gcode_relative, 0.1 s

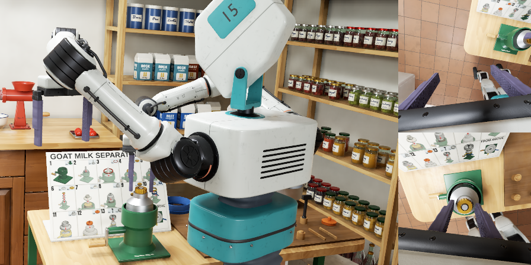R 467 4 1014, 0 0 -100, -59 -81 0, 52. L 426 310 1208, 0 0 -100, 0 -100 0, 128. Base. Camera -799 1010 1530, 70 -69 -20, -69 -72 8

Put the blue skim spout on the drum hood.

T1 G91 G1 X2.6 Y-5.4 Z7.9 A0.1 B-0.5 C0.8 S91.7
